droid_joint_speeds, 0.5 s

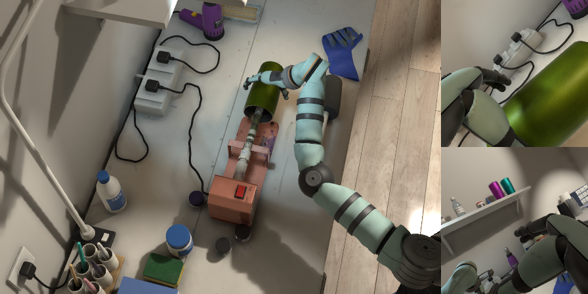R joints 29 118 20 144 13 -39 -155, 497 -116 308, 33 94 -5, 91 -30 29, 81, tips 13 -10 103, 18 89 104, 3 89 105. L joints 106 44 -47 60 70 -121 109, 790 254 117, 11 13 -98, -71 -68 -17, 81, tips 13 19 99, 18 -97 100, 4 -97 101. Torso joints 50. Camera -51 797 1566, 45 -20 -87, -50 -87 -5

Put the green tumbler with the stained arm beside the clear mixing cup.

[0.00, 0.00, 0.00, 0.00, 0.00, 0.00, 0.00, 0.00, 0.000, 0.000, 0.000, 0.000, 0.000, 0.000, 0.000, 0.000, 0.000, -0.11, -0.01, -0.02, -0.02, -0.10, 0.17, -0.04, 0.00, -0.003, 0.000, 0.000, 0.000, -0.002, -0.002, 0.000, 0.000, 0.000, 0.000]
